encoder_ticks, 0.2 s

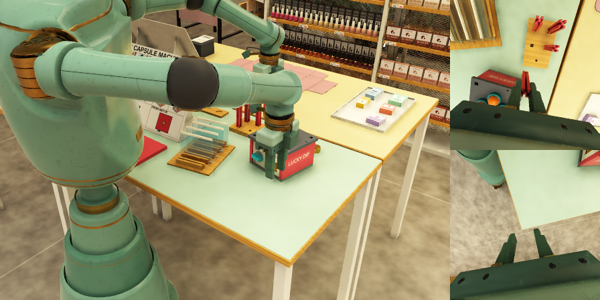R joints 99 24 -114 85 -106 81 -108, 507 -130 222, 0 0 -100, 61 80 0, 37. L joints 90 54 -107 82 114 -83 11, 501 378 187, 0 0 -100, 66 75 0, 16. Torso joints 415. Base. Camera 437 -1048 831, -5 85 -52, 100 5 0
3179,2321,748,3012,843,2975,823,37,3077,2666,827,2983,3350,1108,2171,16,415,0,0,2048

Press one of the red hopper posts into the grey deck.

3179,2321,748,3012,843,2974,822,37,3099,2585,845,2914,3397,1055,2163,0,415,0,0,2048
